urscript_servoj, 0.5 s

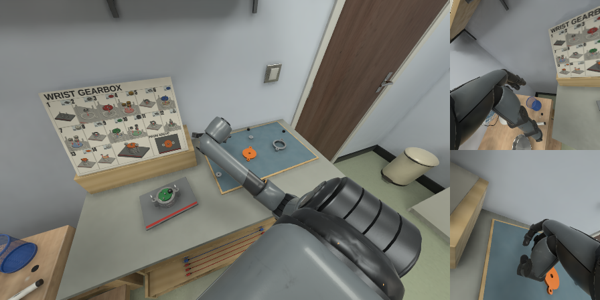R joints 9 24 -7 111 -7 -91 56, 559 -363 89, 7 -2 -100, 71 -70 6, 10, tips 18 28 108, 26 65 109, 6 44 74, -13 40 67. L joints 89 87 -48 111 -96 103 -115, 480 218 432, 0 0 -100, -92 -40 0, 96, tips 17 13 122, 29 -106 123, 6 -107 125, -18 -107 121. Torso joints 724. Base. Head -38 45. Camera 114 -51 602, 55 -44 -71, -62 -78 0
servoj([0.1541, 0.4184, -0.1228, 1.9296, -0.1246, -1.5834, 0.9723]) # right
rq_move(230) # right
set_thumb([0.018, 0.028, 0.108]) # right
set_index([0.026, 0.065, 0.109]) # right
set_middle([0.006, 0.044, 0.074]) # right
set_ring([-0.013, 0.040, 0.067]) # right
servoj([1.5591, 1.5223, -0.8339, 1.9437, -1.6836, 1.7914, -2.0051]) # left
rq_move(0) # left
set_thumb([0.017, 0.013, 0.122]) # left
set_index([0.029, -0.106, 0.123]) # left
set_middle([0.006, -0.107, 0.125]) # left
set_ring([-0.018, -0.107, 0.121]) # left
set_torso([0.724])
set_base([0.000, 0.000, 0.0000])
set_head([-0.6710, 0.7859])

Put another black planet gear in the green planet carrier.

servoj([0.2286, 0.4676, 0.0515, 1.6634, -0.1022, -1.4585, 1.0963]) # right
rq_move(231) # right
set_index([0.025, 0.064, 0.109]) # right
set_middle([0.006, 0.044, 0.075]) # right
servoj([1.5578, 1.5231, -0.8343, 1.9452, -1.6838, 1.7903, -2.0045]) # left
set_base([0.000, 0.000, -0.0001])
